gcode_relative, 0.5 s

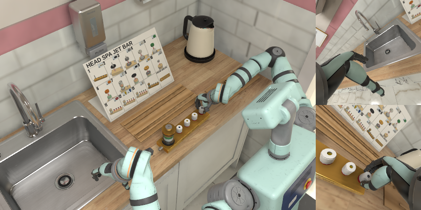R 485 -106 54, -1 1 -100, 98 -19 -1, 23, tips 10 21 104, 20 57 105, 5 57 105. L 356 478 272, 0 1 -100, -91 -42 -1, 81, tips 13 10 103, 18 -89 104, 3 -90 105. Base. Camera -88 690 1118, 50 -46 -73, -68 -73 -1

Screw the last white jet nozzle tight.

T1 G91 G1 X-0.9 Y-0.2 Z0.2 A-0.1 B0.0 C55.5 S32.8
T1 M100 (thumb) 1.9 -3.4 0.0
T1 M100 (index) 0.0 3.8 -0.1
T1 M100 (middle) 0.4 4.2 0.1
